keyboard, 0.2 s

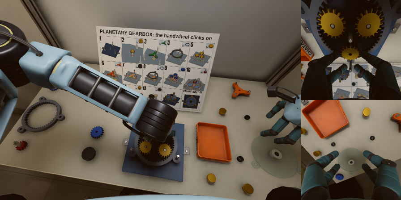R 367 404 178, 0 100 0, 59 0 81, 56, tips 19 -36 131, 19 36 131, -19 36 131, -19 -35 131. L 25 469 213, 6 93 37, -99 0 16, 42, tips 18 28 131, 19 -31 131, -19 -16 129, -19 16 129. Base. Head -1 56. Camera 539, 0 83 56, 100 0 0

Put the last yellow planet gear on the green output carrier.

R> x1 L> f6 x15 index 0 0 -1
